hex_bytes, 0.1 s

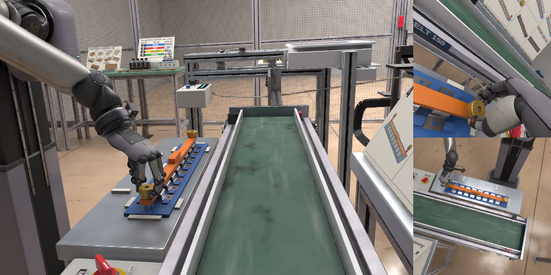R -121 251 593, 0 100 2, 82 1 -58, 21, tips 11 23 104, 20 56 106, 5 57 105, -8 35 48. Base. Camera 1138, -1 26 96, 100 5 0

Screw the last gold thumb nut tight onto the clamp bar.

81280A7FC7FA809A87EA7800800800800800800800800800800800800800800800
